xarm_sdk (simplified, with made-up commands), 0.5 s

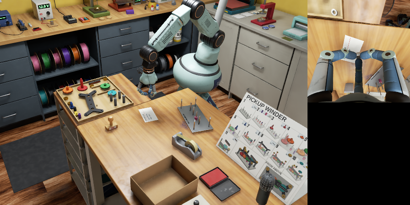R -183 -554 894, -1 0 -100, 79 61 -1, 10, tips 0 -15 131, 11 6 132, -10 6 133. Base. Camera 546 -1802 1824, -40 72 -56, 87 49 1
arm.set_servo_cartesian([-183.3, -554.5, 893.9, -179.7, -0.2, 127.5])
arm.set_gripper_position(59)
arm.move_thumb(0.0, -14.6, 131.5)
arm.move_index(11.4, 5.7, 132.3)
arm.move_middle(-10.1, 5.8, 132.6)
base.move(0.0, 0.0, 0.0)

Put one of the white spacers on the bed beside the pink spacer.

arm.set_servo_cartesian([-87.5, -532.4, 894.5, -180.1, 0.0, 130.6])
arm.set_gripper_position(38)
arm.move_thumb(0.0, -12.5, 130.4)
arm.move_index(9.4, 4.7, 131.3)
arm.move_middle(-10.1, 3.8, 131.7)
